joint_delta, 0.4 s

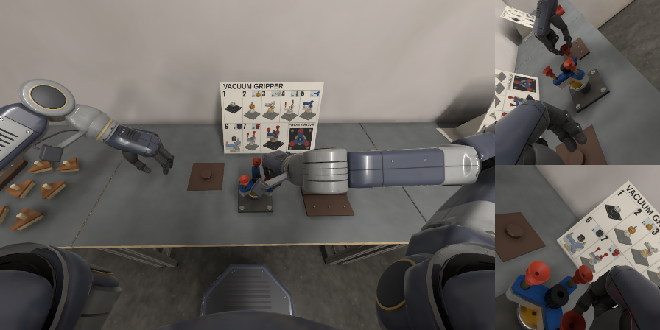R joints 42 97 -88 133 58 -75 75, 374 -68 165, 6 0 -100, 92 38 5, 9, tips 16 30 124, 16 62 124, 6 45 63, -10 43 56, -22 42 51. L joints 77 91 -78 99 125 -84 -61, 388 263 202, 0 0 -100, -9 100 0, 35, tips 16 -22 125, 24 -72 126, 7 -72 125, -10 -40 66, -21 -39 60. Torso joints 549. Base. Head 0 52. Camera 105 1 583, 62 0 -79, 0 -100 0

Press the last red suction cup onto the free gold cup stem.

R499492484499488502503491t499507498i500496499m500499504r500499503l501499503 L500501502500501499501501t500500500i500501500m500500500r500500499l500500500 T499 B500500500
